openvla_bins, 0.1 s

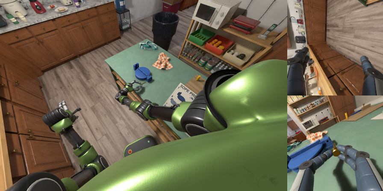R -36 -108 946, 87 -29 39, 38 91 -16, 9, tips 0 -13 144, 12 13 146, -12 13 146. L -544 109 708, -53 -25 81, 37 79 49, 126, tips 0 75 145, 12 -74 147, -12 -74 147. Base. Camera 818, 0 -50 -87

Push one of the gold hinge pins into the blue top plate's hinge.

130 126 129 128 129 120 0 128 128 128 128 128 128 128 128 128 128 128 128 128 128 128 255 128 128 128 128 128 128 128 128 128 128 128 128
